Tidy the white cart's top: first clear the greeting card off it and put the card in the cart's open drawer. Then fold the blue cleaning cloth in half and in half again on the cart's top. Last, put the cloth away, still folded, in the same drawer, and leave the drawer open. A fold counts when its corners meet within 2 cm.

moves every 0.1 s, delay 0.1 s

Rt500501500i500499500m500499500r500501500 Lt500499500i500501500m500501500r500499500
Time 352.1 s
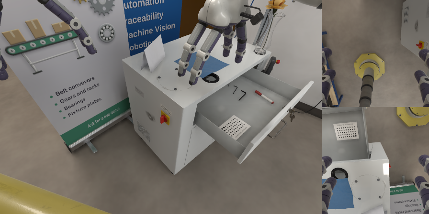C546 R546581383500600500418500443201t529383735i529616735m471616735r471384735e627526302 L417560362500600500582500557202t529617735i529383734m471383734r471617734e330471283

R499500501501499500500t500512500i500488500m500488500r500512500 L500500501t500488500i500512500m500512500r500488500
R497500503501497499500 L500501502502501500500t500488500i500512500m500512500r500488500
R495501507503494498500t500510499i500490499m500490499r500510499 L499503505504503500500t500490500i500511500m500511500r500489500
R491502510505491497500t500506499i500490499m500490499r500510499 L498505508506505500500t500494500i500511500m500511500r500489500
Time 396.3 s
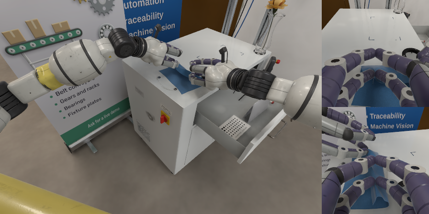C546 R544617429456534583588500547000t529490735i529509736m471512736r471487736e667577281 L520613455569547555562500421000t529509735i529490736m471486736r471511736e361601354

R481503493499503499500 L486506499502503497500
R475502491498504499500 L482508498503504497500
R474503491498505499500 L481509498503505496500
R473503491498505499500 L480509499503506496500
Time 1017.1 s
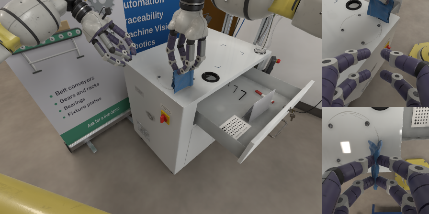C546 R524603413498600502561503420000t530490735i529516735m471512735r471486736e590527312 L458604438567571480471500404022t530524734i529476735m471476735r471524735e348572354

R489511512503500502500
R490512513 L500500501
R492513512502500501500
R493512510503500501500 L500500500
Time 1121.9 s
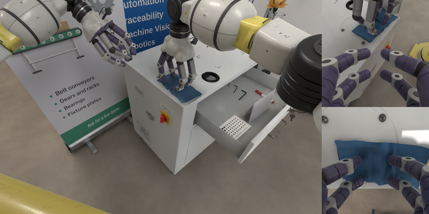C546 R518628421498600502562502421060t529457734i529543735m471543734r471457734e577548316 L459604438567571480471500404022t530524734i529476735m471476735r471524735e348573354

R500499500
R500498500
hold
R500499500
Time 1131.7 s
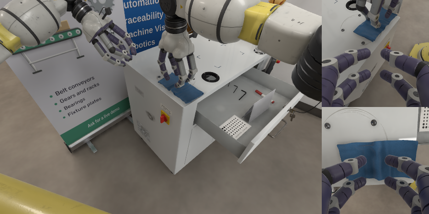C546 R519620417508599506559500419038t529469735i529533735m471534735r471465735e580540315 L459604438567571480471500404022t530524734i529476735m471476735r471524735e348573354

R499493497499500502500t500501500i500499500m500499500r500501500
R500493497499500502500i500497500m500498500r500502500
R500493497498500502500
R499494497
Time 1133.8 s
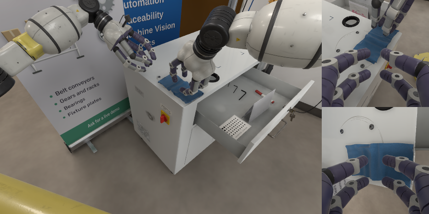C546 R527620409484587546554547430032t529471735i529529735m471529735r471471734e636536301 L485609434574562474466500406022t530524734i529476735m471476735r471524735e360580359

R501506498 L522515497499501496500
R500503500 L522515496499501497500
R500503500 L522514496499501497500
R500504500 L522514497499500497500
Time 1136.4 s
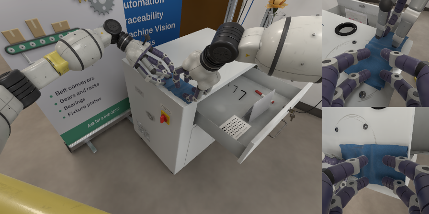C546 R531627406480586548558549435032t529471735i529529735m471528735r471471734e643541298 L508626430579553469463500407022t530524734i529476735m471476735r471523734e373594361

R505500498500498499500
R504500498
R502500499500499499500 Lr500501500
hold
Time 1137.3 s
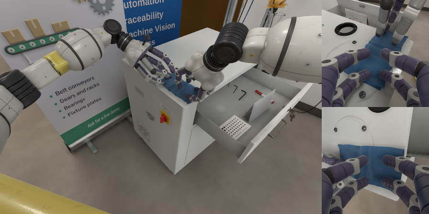C546 R533626405481586547561548437032t529471735i529529735m471528735r471471734e645540297 L508626430579553469463500407022t530524734i529476735m471476735r471524734e373593361

R503489491501500502500 Lr500501501
R502491486502500503500e515494489
R499497480503499505500
R496504476504499508500
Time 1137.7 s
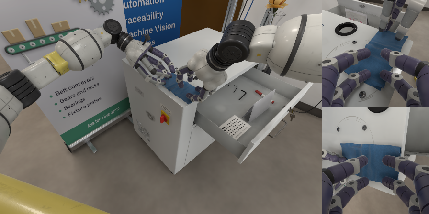C546 R534623401479585549559551438032t529471735i529529735m471528735r471471734e649539294 L508626430579553469463500407022t530524734i529476735m471476735r471524735e373593361

R495508476504499509500
R495508476504499509500
R495508474504499509500
R495508474504499509500e522520484
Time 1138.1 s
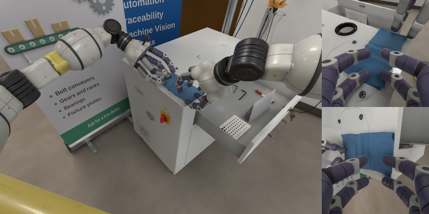C546 R532624391469578555553562442032t529471735i529529735m471528735r471471734e659544287 L508626430579553469463500407022t530524734i529476735m471476735r471524735e373593361

R495508474503499509500e522520483 Le499497500
R494507475503498509500e521524483
R495508475504498509500e519527483
R495509476504499508500
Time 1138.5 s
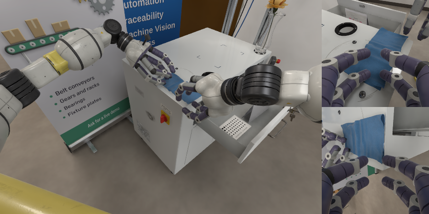C546 R529627380459570559545572447032t529471735i529529735m471528735r471471734e669554280 L508626430579553469463500407022t530524734i529476735m471476735r471524735e373593361

R495506481503499507500
R497505487502499505500
R498503494 Lr500501500
hold
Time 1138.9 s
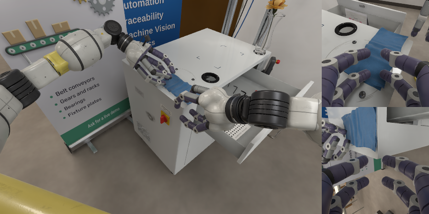C546 R526630372452562562539578451032t529471735i529529735m471528735r471471734e675565274 L508627429579553469463500407022t530524734i529476735m471476735r471524735e373593361

hold
hold
R500496500 L499498501
R500492500 L498493502
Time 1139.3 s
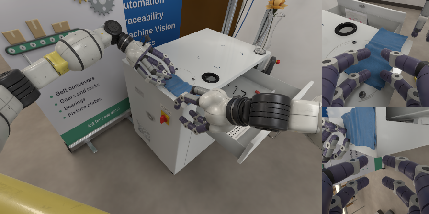C546 R526630372452562562538579452032t529471735i529529735m471528735r471471734e675566274 L508627430579553468463500407022t530524734i529476735m471476735r471524734e373593361

R499487503499500499500 L493486503
R499483507497500497500 L487480503500499501500
R497484513494500495500e483463516 L476480505501499503500
R496488519491500492500 L467483505502499504500r500499500
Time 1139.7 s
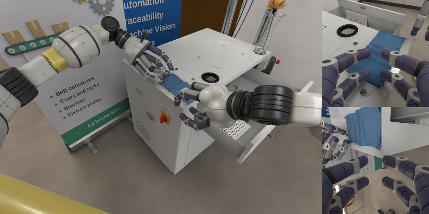C546 R526625373453563561539577450032t529471735i529529735m471528735r471471734e674561275 L504622430578554469463500407022t530524734i529476735m471476735r471524735e371591361

R495490523490500490500 L461484506502498505500
R495490524489501490500 L458485506501498506500
R496490524489501490500 L458485506501498506500
R496491525489501490500 L459486505502498506500
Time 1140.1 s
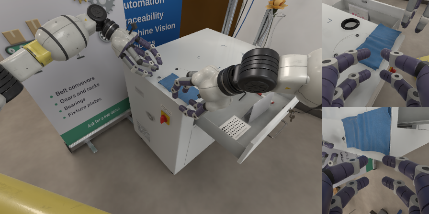C546 R525621382461577551548564440032t529471735i529529735m471528735r471471734e662545285 L488615433575560473466500406022t530524734i529476735m471476735r471523735e362584359

R494492525489501489500 L461486505502499505500e481482494
R494493526489501488500 L463487505501499505500r500501500
R494494528489501488500 L471490505501499504500
R494497530489501488500 L478493504501499504500
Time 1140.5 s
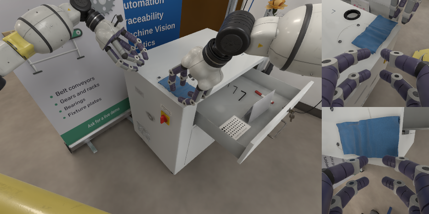C546 R524618392473589536556545430032t529471735i529529735m471528735r471471734e644536296 L471609436572566477469500405022t530524734i529476735m471476735r471523735e353578356

R493499531489501487500 L484495503
R493500531489502486500 L486495502500500502500
R494500529490502487500 L488496502500500502500
R494500528491501488500 L490496502501499502500
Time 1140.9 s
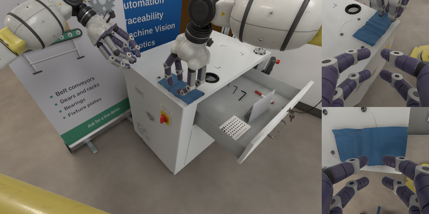C546 R522618404489598516561520424032t529471735i529529735m471528735r471471734e616534308 L463607437569569478470500405022t530524734i529476735m471476735r471524735e350575355

R496501523494501490500 L492497501501499502500
R497501516497501491500 L494498500
R499502509500501493500 L496499500
R500501505
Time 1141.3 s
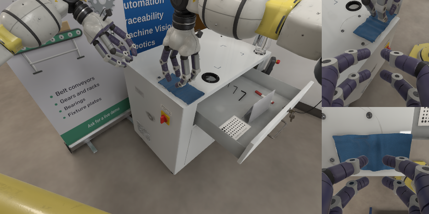C546 R520617412501600501563501422032t529471735i529529735m471528735r471471735e588537314 L459606438568570479471500404022t530524734i529476735m471476735r471524735e349574354

hold
hold
R501501500
R502504501
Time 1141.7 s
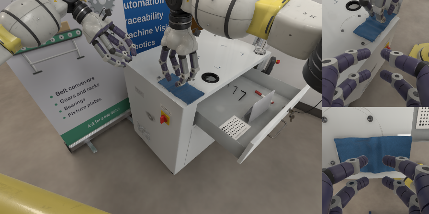C546 R520617413504600503562499422032t529471735i529529735m471528735r471471735e584537315 L459605438568570479471500404022t530524734i529476735m471476735r471524735e348574354

R504510502499501502500
R506518503498501503500
R508526504498500503500 L500500501
R506527502498500502500
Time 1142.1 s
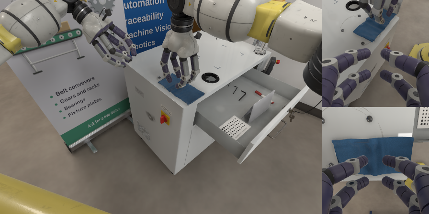C546 R522621414502600502562500421032t529471735i529529735m471528735r471471735e586539315 L459605438568571480471500404022t530524734i529476735m471476735r471524735e348574354

R503523501
R500515500
R499508500501500500500
R500504500
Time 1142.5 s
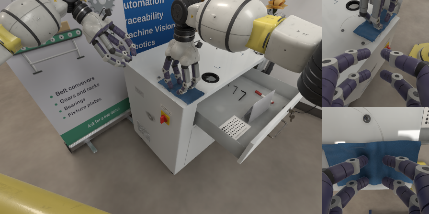C546 R523631414500600499562499421032t529471735i529529735m471528735r471471735e587545316 L458605438568570479471500404022t530524734i529476735m471476735r471524735e348574354

Rt500499500
hold
Rm500501500
Rt501500499
Rt500506500i500495500m500495500r500505500
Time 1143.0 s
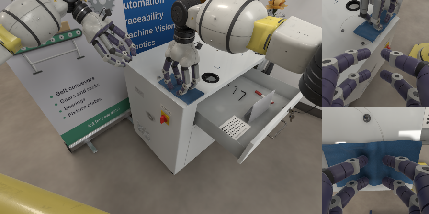C546 R523632415500600500561500421032t529471735i529529735m471528734r471471734e588545316 L458605438568570479471500404022t530524734i529476735m471476735r471524735e348574354

Rt500505500m500496500
R500503500t500504500i500495500m500495500
Rt500505500i500495500m500496500r500504500
Ri500495500m500496500r500504500
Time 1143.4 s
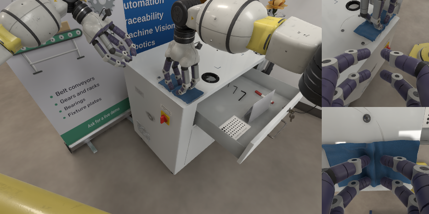C546 R523632415500600500561500421021t529477734i529523734m471524734r471476734e588545316 L459605438568570479471500404022t530524734i529476735m471476735r471524735e348574354

Rt500505500i500495500m500496500r500504500
Rt500505500i500495500m500496500r500504500
Rt500505500i500495500m500496500r500504500
Rt500505500i500495500m500496500
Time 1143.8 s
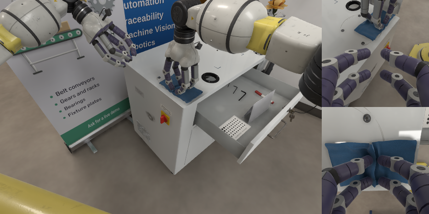C546 R523632415500600500561500421008t529483734i529517734m471519734r471481734e588545316 L459605438568570479471500404022t530524734i529476735m471476735r471524735e348574354

Rt500505500i500495500m500496500r500504500
Rt500501500i500499500m500496501r500504501
Rm500496500r500504500
R500501500m500495500r500505500
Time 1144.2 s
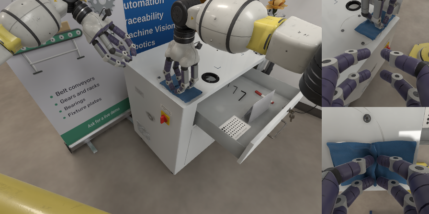C546 R523632415500600501561500421005t529485735i529516735m471514735r471484735e588545316 L459605438568570479471500404022t530524734i529476735m471476735r471524735e348574354

R500498500500500501500m500495500r500506500
R499492501m500495500
R499484501501500501500m500494499r500507499
R498477502502500502500m500493499r500509499
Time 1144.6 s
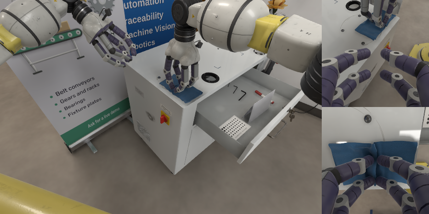C546 R523629415499600501561501421006t529485735i529516735m471512736r471486736e588545316 L458605438568570479471500404022t530524734i529476735m471476735r471524735e348574354

R498472503503500502500t500505498i500492497m500491496r500510496
R498469503503500502500t500513495i500482493m500481491r500520491 L501500500
R497469503502500503500t500519492i500473488m500471485r500529485
R496472505503500503500t500517492i500476488m500469484r500532483 L500500500
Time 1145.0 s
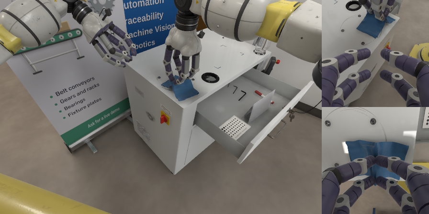C546 R522617416496600505561506421000t529490733i529510733m471512736r471487737e591539314 L459605438568570479471500404022t530524734i529476735m471476735r471524735e349574354

R494476508503500503500m500469484
R490480512504500503500r500532484
R487485517504500503500
R485489520505500504500
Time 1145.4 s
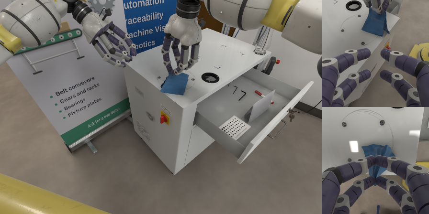C546 R518607421492599510561513422000t529491733i529510733m471512736r471487737e590534314 L459605438568571479471500404022t530524734i529476735m471476735r471524735e348574354

R483491522506500504500
R484493521506500504500
R485494519506500503500
R489496515505500503500
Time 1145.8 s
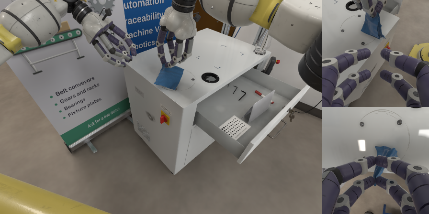C546 R511603430486598516560521423000t529491733i529510733m471512736r471487737e581535314 L459605438568571479471500404022t530524734i529476735m471476735r471524735e349574354

R493497511504500502500
R496498507
hold
hold
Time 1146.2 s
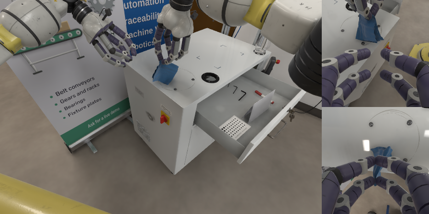C546 R508602434484597519560525424000t529491733i529510733m471512736r471487737e577536314 L459605438568571479471500404022t530524734i529476735m471476735r471524735e349574354

hold
hold
hold
hold
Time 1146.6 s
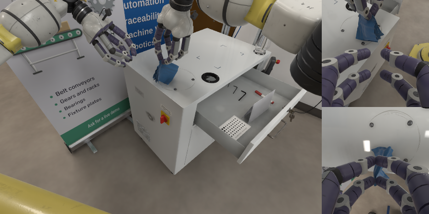C546 R508602434484597520560525424000t529491733i529510733m471512736r471487737e578535314 L459605438568571479471500404022t530524734i529476735m471476735r471524735e348574354

hold
hold
hold
hold
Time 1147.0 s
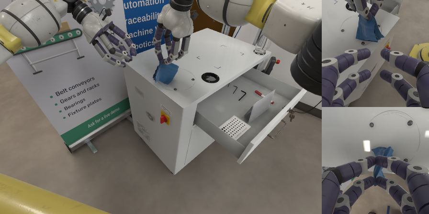C546 R508602434484597520560526424000t529491733i529510733m471512736r471487737e578535314 L459605438568570479471500404022t530524734i529476735m471476735r471524735e348574354

hold
hold
hold
hold
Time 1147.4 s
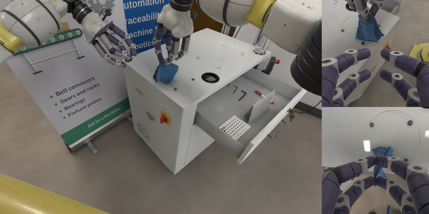C546 R508602434484597520560526424000t529491733i529510733m471512736r471487737e578535314 L459605438568570479471500404022t530524734i529476735m471476735r471524735e348574354

hold
hold
hold
R501498501
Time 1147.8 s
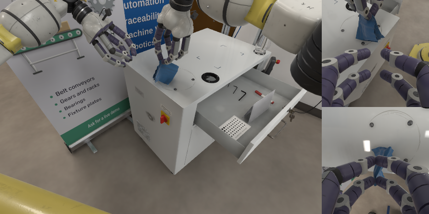C546 R508602434484597520560526424000t529491733i529510733m471512736r471487737e578535314 L459605438568570479471500404022t530524734i529476735m471476735r471524735e348574354

R502495502501502500500
R503491504501503500500
R505488505501504500500
R508486508502506499500
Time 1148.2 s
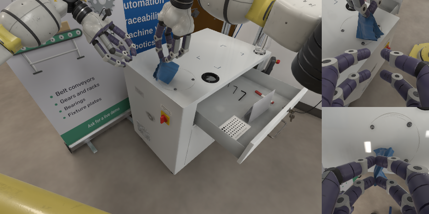C546 R509599435485596521558526423000t529491733i529510733m471512736r471487737e577535314 L459605438568570479471500404022t530524734i529476735m471476735r471524735e348574354

R511487511503508499500
R513490514503508500500
R515494516504508500500
R517496518504509500500
